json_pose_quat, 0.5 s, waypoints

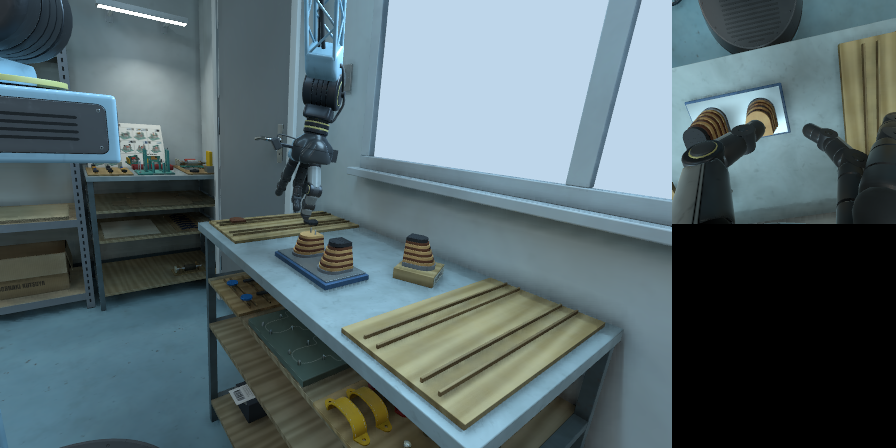R 567 106 123, -15 1 -99, 23 97 -2, 51, tips 0 -38 176, 30 125 157, 0 36 178, -30 125 157. Base. Camera 134 -631 307, 57 78 -25, 81 -58 7
{"arm": {"position": [0.567, 0.106, 0.123], "rotation": [0.076, -0.115, -0.990, 0.002], "gripper": 0.051, "thumb": [0.000, -0.038, 0.176], "index": [0.030, 0.125, 0.157], "middle": [0.000, 0.036, 0.178], "ring": [-0.030, 0.125, 0.157]}, "base": [0.000, 0.000, 0.000]}

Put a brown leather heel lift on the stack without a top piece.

{"arm": {"position": [0.546, 0.229, 0.117], "rotation": [0.042, -0.397, -0.917, -0.013], "thumb": [0.000, -0.039, 0.176], "middle": [0.000, 0.035, 0.178]}}
